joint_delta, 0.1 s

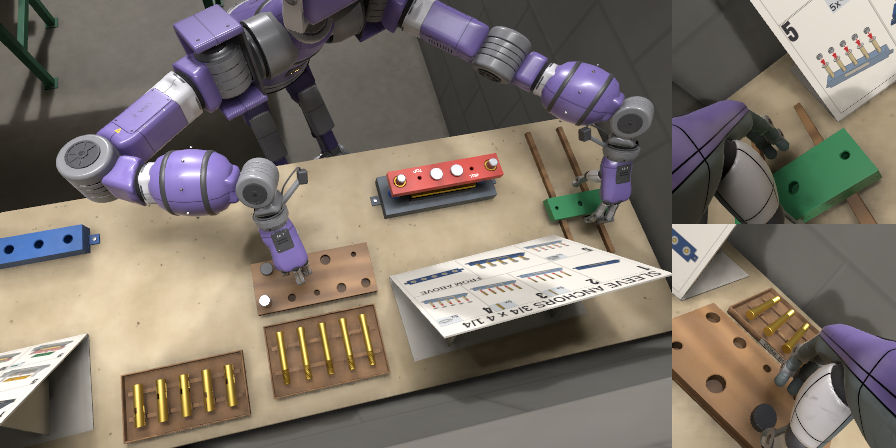R joints 143 77 -102 133 -116 78 -112, 469 -273 81, 0 0 -100, 99 -17 0, 43, tips 15 17 124, 24 76 125, 6 76 125, -10 40 66. L joints 116 28 -29 18 57 -71 -43, 725 381 47, 0 0 -100, -92 38 0, 78, tips 15 0 124, 24 -93 125, 6 -93 125, -10 -40 66. Torso joints 324. Base. Camera 657 -340 920, -23 21 -95, 56 82 4

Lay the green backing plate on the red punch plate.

R477504490508470485515500t500500500i500500500m500500500r500500500 L500500500500500500500501t500499500i500501500m500501500r500500499 B500500500
